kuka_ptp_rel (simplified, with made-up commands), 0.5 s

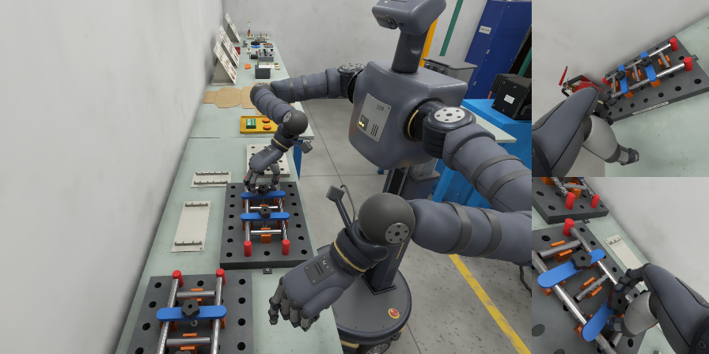R joints 79 19 -85 115 44 -93 86, 480 21 958, 0 0 -100, 99 10 0, 44, tips 15 17 124, 24 77 125, 6 77 126, -10 41 61, -22 40 55. L joints 71 79 -61 96 77 -65 18, 551 467 1032, 0 0 -100, -100 -1 0, 54, tips 15 0 124, 15 -94 126, 6 -43 74, -10 -40 66, -22 -39 59. Torso joints 687. Base. Camera 698 717 1504, -25 -78 -57, -95 30 1

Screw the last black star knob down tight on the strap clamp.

R: PTP_REL {A1 0.37, A2 -2.67, A3 -0.07, A4 -5.23, A5 0.10, A6 1.81, A7 -1.78}
R: GRIP(44.8)
R: SET_ring({ring_x 0.1, ring_y 0.0, ring_z 2.3})
R: SET_little({little_x 0.8, little_y -1.6, little_z 4.3})
L: PTP_REL {A1 -0.08, A2 -0.05, A3 -0.04, A4 -0.24, A5 0.08, A6 0.14, A7 -0.18}
L: GRIP(54.2)
